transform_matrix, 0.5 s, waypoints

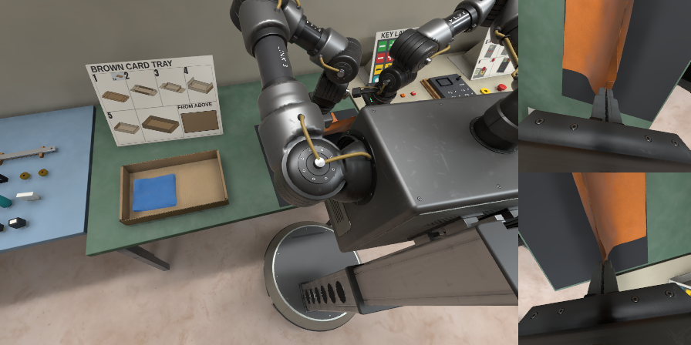R 413 -108 949, 15 1 -99, 98 8 15, 2. L 398 93 950, 16 1 -99, -98 -8 -16, 2. Base. Camera -106 390 1606, 47 -12 -88, -17 -98 4
right matrix: -0.080 0.985 0.154 0.413 0.997 0.079 0.013 -0.108 0.000 0.155 -0.988 0.949; gripper: 0.002
left matrix: 0.079 -0.984 0.161 0.398 -0.997 -0.079 0.008 0.093 0.005 -0.161 -0.987 0.950; gripper: 0.002
base: 0.000 0.000 0.000

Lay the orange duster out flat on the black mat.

right matrix: -0.081 0.981 0.179 0.325 0.997 0.080 0.012 -0.084 -0.002 0.179 -0.984 0.849; gripper: 0.000
left matrix: 0.079 -0.980 0.182 0.308 -0.997 -0.077 0.015 0.118 -0.001 -0.183 -0.983 0.850; gripper: 0.000
